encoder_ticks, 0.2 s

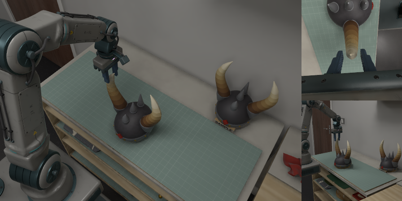R joints -18 12 -8 113 2 56 98, 476 81 282, -1 0 -100, -100 0 1, 38. Torso joints 559. Base. Camera 9 -441 1042, 49 34 -80, 59 -80 2
1845,2184,1958,3331,2075,2682,3169,38,559,0,0,2048

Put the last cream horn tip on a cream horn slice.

1845,2184,1958,3332,2075,2681,3169,45,559,0,0,2048
